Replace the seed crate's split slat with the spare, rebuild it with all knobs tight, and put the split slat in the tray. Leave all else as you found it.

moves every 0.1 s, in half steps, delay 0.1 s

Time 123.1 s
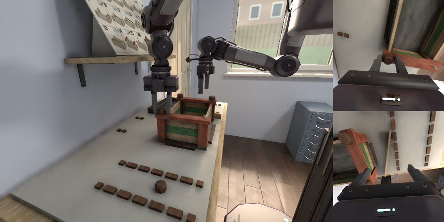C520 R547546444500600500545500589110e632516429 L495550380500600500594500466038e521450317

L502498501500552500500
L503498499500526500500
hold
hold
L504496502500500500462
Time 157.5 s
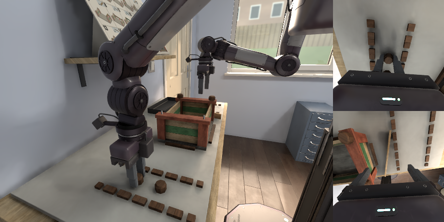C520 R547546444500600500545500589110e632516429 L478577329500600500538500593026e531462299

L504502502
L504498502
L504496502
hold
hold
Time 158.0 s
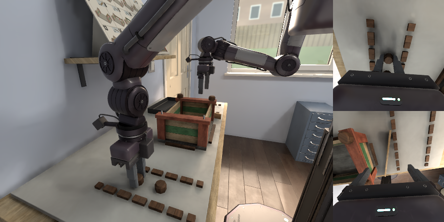C520 R547546444500600500545500589110e632516429 L479577329500600500538500593026e531462299

hold
hold
L503496499500500500514
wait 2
L504498502
hold
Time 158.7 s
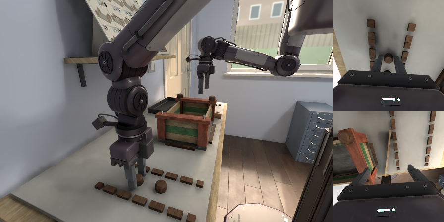C520 R547546444500600500545500589110e632515429 L478577329501600500538500593040e531462299

hold
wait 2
L504490502
L504480502
L504466502
L505456503500500500503
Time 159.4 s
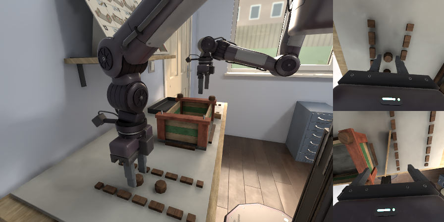C520 R547546444500600500545500589110e632515429 L479574329500600500538500593040e531461298

L511450509
L518446519500500500506
L531446534
L540448547500500500503
L546448554
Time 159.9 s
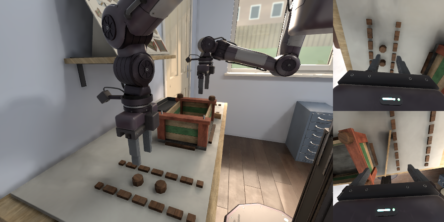C520 R547546444500600500545500589110e632515429 L483560334500600500538500593049e533456292

L549450556
L550452554
L550458554e492488507
L547468557
L543480559500500500503
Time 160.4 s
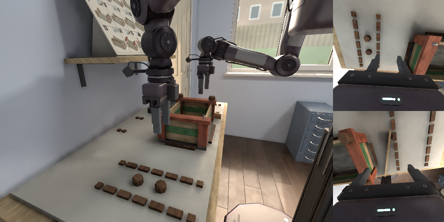C520 R547546444500600500545500589110e632516429 L496548349500600500538500593049e533452291

L541490559
L542496561
L542498561
L539500560
L534504551
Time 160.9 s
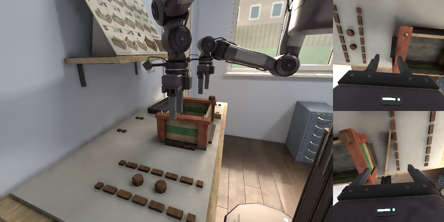C520 R547546444500600500545500589110e632516429 L507546366500600500538500593052e529454298

L528506539
L519512522
L510518507
L504520500e496502509
L502518501
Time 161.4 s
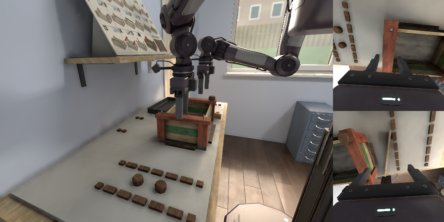C520 R547546444500600500545500589110e632516429 L512550373500600500538500593052e526457304

L501512503
L504508502
hold
hold
L502498501500500500488
hold
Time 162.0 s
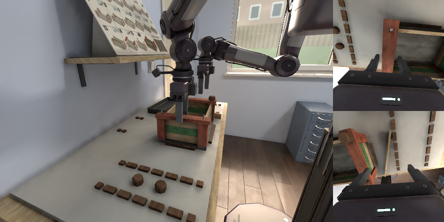C520 R547546444500600500545500589110e632516429 L511553373500600500538500593052e526458305

hold
hold
hold
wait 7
L504500500
hold
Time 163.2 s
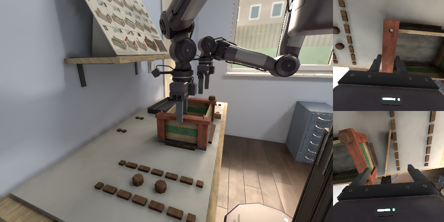C520 R547546444500600500545500589110e632516429 L511553373500600500538500593040e526458305

hold
hold
L503498499
L501498498500500500460
hold
hold
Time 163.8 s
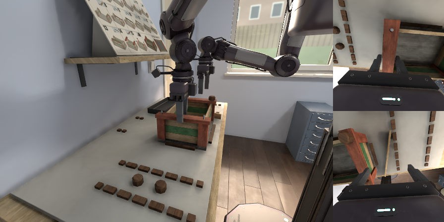C520 R547546444500600500545500589110e632516429 L511553373500600500538500593040e526458305

hold
hold
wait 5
L504496500
L504490500
L502488501
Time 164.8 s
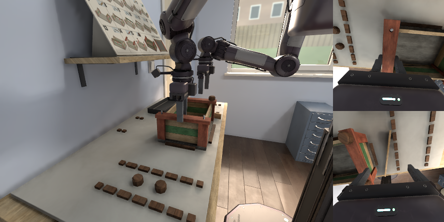C520 R547546444500600500545500589110e632516429 L511553373500600500538500593033e526458305

L502488501
L502490501
L503490499
L504490500
L504488500
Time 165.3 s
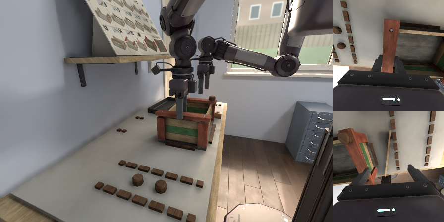C520 R547546444500600500545500589110e632516429 L511551373500600500538500593033e526457304

L502488501
L504488502
L504488502
L504488502
L502490501
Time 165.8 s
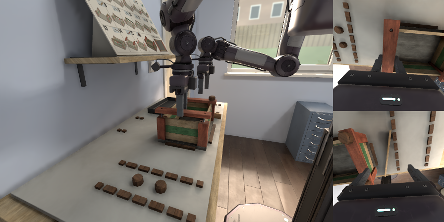C520 R547546444500600500545500589110e632516429 L511548373500600500538500593033e526456304

L502490501e496490505
L504490502e496488505
hold
hold
hold
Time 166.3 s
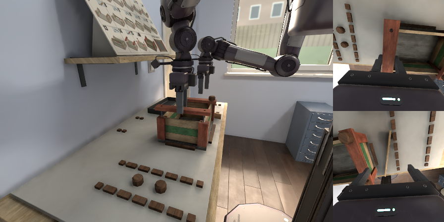C520 R547546444500600500545500589110e632516429 L511546373500600500538500593033e526454304

L500496491
L496494480
L487494466
L481496451
L478504442
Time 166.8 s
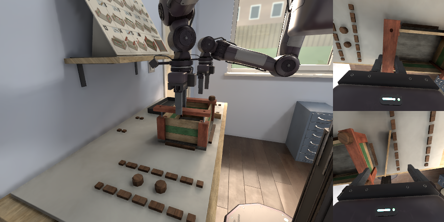C520 R547546444500600500545500589110e632516429 L510545369500600500538500593033e527453301

L479514440
L480522442
L483528450
L491542467
L496554485e496512509
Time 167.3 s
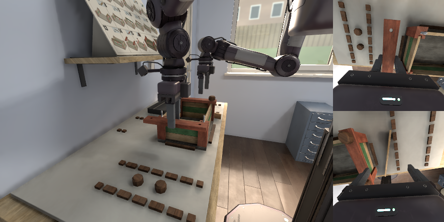C520 R547546444500600500545500589110e632516429 L503550353501600500538500593033e533453291

L500564496
L502566501
L504568500
L502562501
L500544500
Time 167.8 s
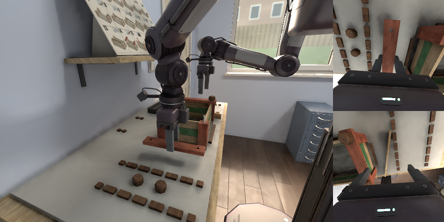C520 R547546444500600500545500589110e632516429 L502568351501600500538500593033e532459295

L503528499
L504512500
hold
hold
hold
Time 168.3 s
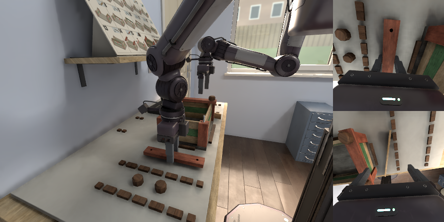C520 R547546444500600500545500589110e632516429 L502576350500600500538500593033e531462297

L502498501
L502502501
L504504502
L504502502
L504502502
L503502499
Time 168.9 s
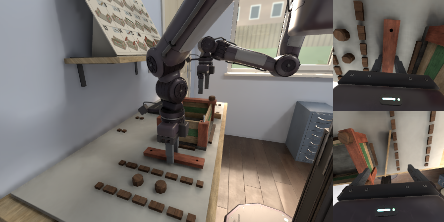C520 R547546444500600500545500589110e632516429 L502577351500600500538500593033e531462298

L503502499
L503502499
L504502502
L504502502
L504502502
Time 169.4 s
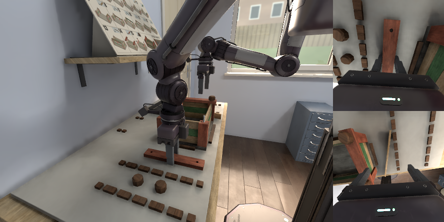C520 R547546444500600500545500589110e632516429 L502578350500600500538500593033e531463298

L502498501
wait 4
L504498500
L504498500500500500517
hold
hold
hold
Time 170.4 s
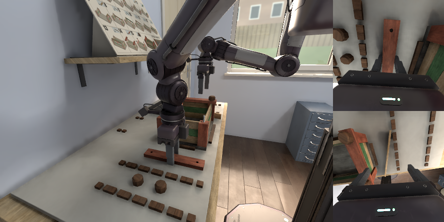C520 R547546444500600500545500589110e632516429 L502578350500600500538500593033e531463298

hold
hold
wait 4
L504496502
hold
hold
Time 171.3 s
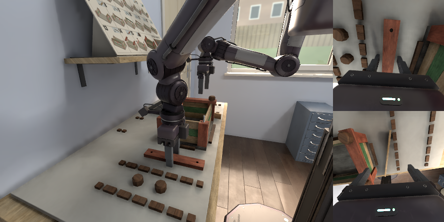C520 R547546444500600500545500589110e632516429 L502578350501600500538500593050e531463298

hold
L502488501
L501476503
L501460503
L504448500499502502480
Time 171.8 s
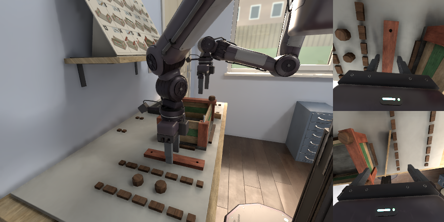C520 R547546444500600500545500589110e632516429 L502574351500600500538500593050e531462297

L504446500499508502500
L505452498500514500500
L507462499500522500500
L508472497500528500500
L508478497500532500500
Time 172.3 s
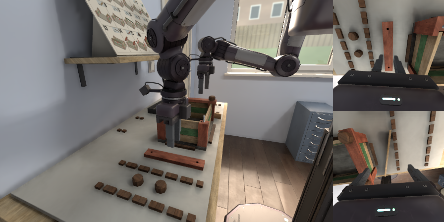C520 R547546444500600500545500589110e632516429 L503562350500600500550500587030e533457292

L511480496498536499500
L512482497498536499500
L512480499500534500500
L511480496500534500500
L512482497500536500500
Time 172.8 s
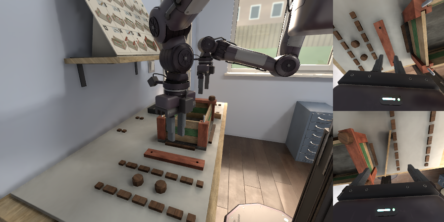C520 R547546444500600500545500589110e632516429 L505557349500600500576500566030e534454290

L512482499500536500500e499486497
L510482498500534500500
L511482496500534500500
L512482497500534500500
L511480496500534500500
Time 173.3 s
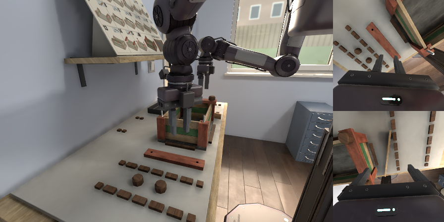C520 R547546444500600500545500589110e632516429 L508552348500600500593500537030e536451287

L511478496500536500500
L511480496500536500500
L512482499500534500500
L512482499500534500500
L512482499500534500500
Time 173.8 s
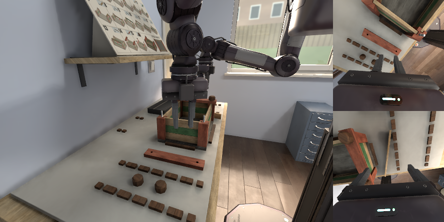C520 R547546444500600500545500589110e632516429 L510547347500600500600500504030e538449285

L510480498500534500500
L510480498500534500500
L510482498499534502500
L508484497499532502500
L508486497500524500500
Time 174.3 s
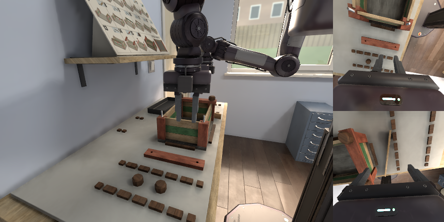C520 R547546444500600500545500589110e632516429 L513543346500600500596500471030e539448283

L507490499500514500500
L506494501500506500500
hold
hold
hold
R500496504503498503500
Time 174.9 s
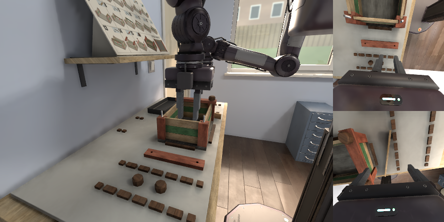C520 R547546444500600500545500589110e632516429 L513541345500600500592500462030e540447282

R492488512512492508500
R480476519522486515500e500500538
R471466524531478523500e502498554
R468458521538468528500e508498570
R473456512539460529500e509494581
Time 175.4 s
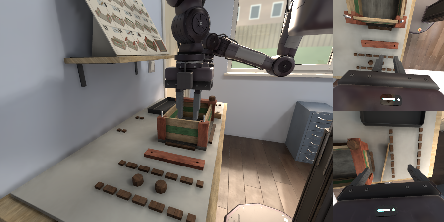C520 R541540448485597519534487593110e633516436 L513541346500600500592500462030e540447282

R483462499536454528500e512488589
R498476486534450522500e514482590
R516490479528448515500e513476587
R532504478522452506500e515472577 L502498501
R545514483518458499500e516472567
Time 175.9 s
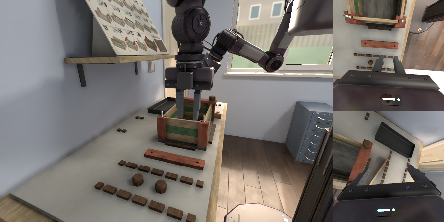C520 R540533446454582533495460592110e637512461 L513541346500600500592500462030e540447282

R546520490513466495500e513476552
R539518496510476493500e508482535
R528512497504486495500e505490518
Re500498504
hold
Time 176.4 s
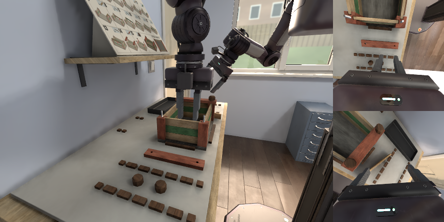C520 R549538444449580530473452583110e640506474 L513541346500600500592500462030e540447282

hold
hold
hold
R504498502
hold
R499498493497498501500
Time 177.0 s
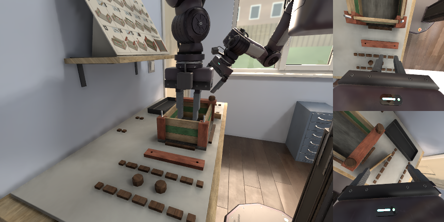C520 R549538444449581530473452583110e641506474 L513541346500600500592500462030e540447282

R491496481492498503500
R484496468488498503500
R480494453482496505500e462492507
R477492441478494505500e449482514
R475490431474492503500e445478514
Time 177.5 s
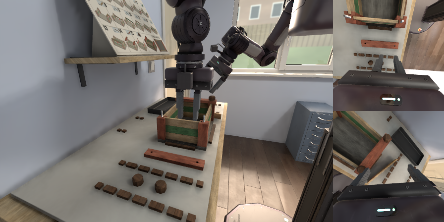C520 R545537435446582519472461588110e636505475 L513541345500600500592500462030e540447282

R477490421473490501500e440476512
R481490416472490498500e434470514
R490492416469492495500e429462516
R499494420472492489500e427454515
R507498428474494484500e426446512
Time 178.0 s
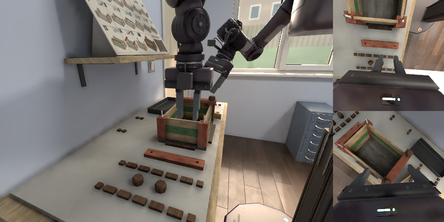C520 R539535412447584493465485592110e619498478 L513541345500600500592500462030e540447282

R514504440479496479500e429438511
R522508457483498475500e431434510
R525510474489502471500e435428507
R528514493496508470500e441424504
R529514509501512470500e448422503
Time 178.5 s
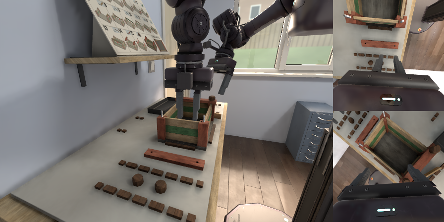C520 R543537400467592479464508593110e600481481 L513541346500600500592500462030e540447282

R528514526504516471500e453422501
R523510537508518473500e460426497
R519504544510520474500e468430494
R515502549513522477500e473434492
R513500548513520482500e478442490
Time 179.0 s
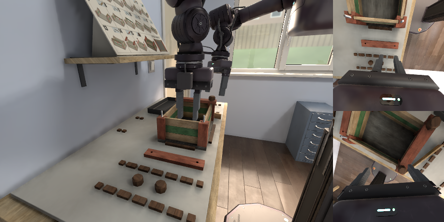C520 R549540409489599489483509598110e588460481 L513541346500600500592500462030e540447282

R510496544511518485500e484448492
R507494536509516489500e488460492
R507494528508512493500e491474491
R505496518504508495500e495484496
R505498509
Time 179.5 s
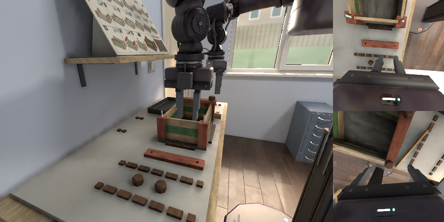C520 R550540418499600499498501600110e585448480 L513541346500600500592500462030e540447282

hold
hold
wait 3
R504498500
R506498501
hold
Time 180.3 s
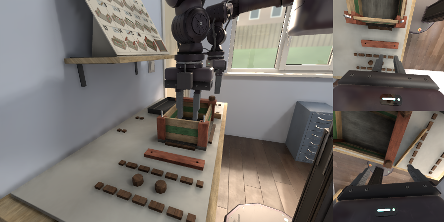C520 R551539419500600500499500600110e585447480 L513541346500600500592500462030e540447282

hold
R502502501500500500460
R502506501500500500460e494490493
R502512501500500500460e492488490
R502516501e492492490
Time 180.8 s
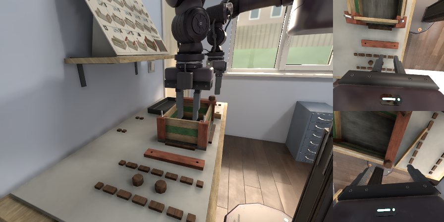C520 R551541419500600500499500600102e584446479 L513541346500600500592500462030e540446282

R502518501500500500460
R502518501500500500462
R504520502
R504522502
R502520501
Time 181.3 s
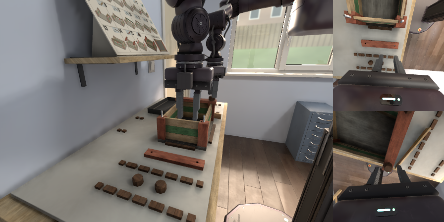C520 R550546419501600500499500600042e583447478 L513541345500600500592500462030e540447282

R502518501
R504514500
R505508498500500500540
R503502499500500500540
R502500501499500502540
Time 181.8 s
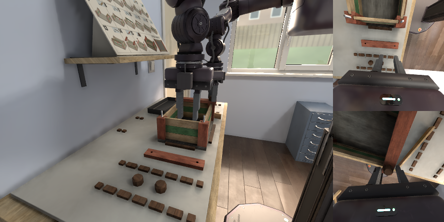C520 R550550419501600500499500600042e583450477 L513541346500600500592500462030e540447282

R502498501499500502540
R504498502500500500540
R504498502500500500540
R503500499500500500529
hold
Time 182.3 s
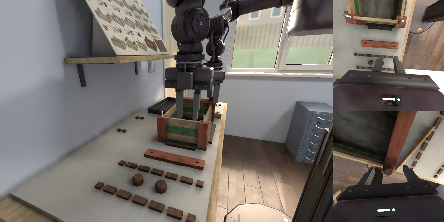C520 R550550419500600500499500600090e583450477 L513541346500600500592500462030e540447282

hold
R504498502
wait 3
R504498502500500500460
R504498502500500500460
R502500501500500500460
hold
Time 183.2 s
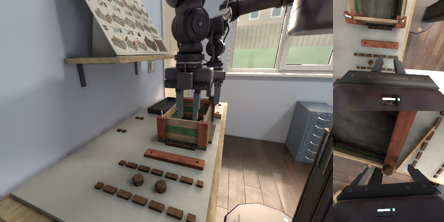C520 R550550419501600500499500600110e583450477 L513541346500600500592500462030e540447282

hold
R504498500499500502460
R504498500499500502460
R504498502500500500460
R502498501500500500460
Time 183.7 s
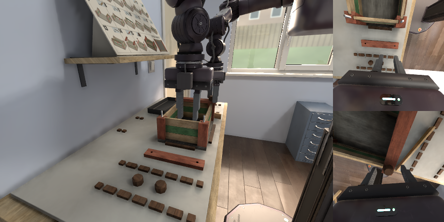C520 R550550419500600500499500600069e583450477 L513541346500600500592500462030e540447282

R502498501500500500460
R502500501500500500460
R504500502502500501466
hold
hold
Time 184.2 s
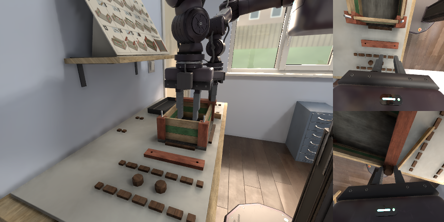C520 R550550419500600500499500600026e583450477 L513541346500600500592500462030e540447282

hold
hold
R504500502500488500500
R504500500500468500500
R504500500500440500500e493480492
R504500500500414500500e490470489
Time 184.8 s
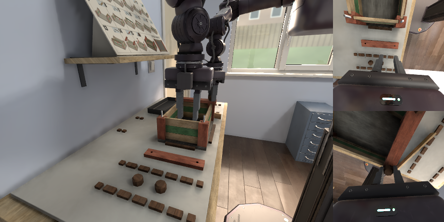C520 R550550419500600500482500598026e583449477 L513541346500600500592500462030e540447282

R504498500500402500500e491470487
R504498500500398500500e489470486
R504498500500398500500e490468484
R504498500500398500500e490470482
R504498500500398500500e490470480 Le493498506
